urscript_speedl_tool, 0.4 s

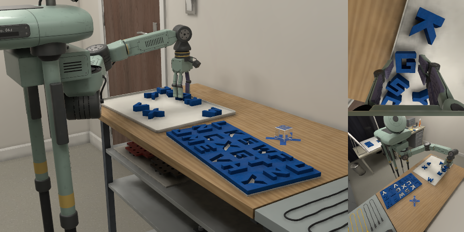R 28 479 1861, 0 100 0, -59 0 -81, 59. Base. Camera 517, -1 30 95, 100 2 0

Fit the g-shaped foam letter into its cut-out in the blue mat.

speedl(in_tool([0.000, 0.000, 0.001, -0.02, -0.01, 0.00]), a=5)
rq_move(180)
set_base([0.000, 0.000, 0.000])
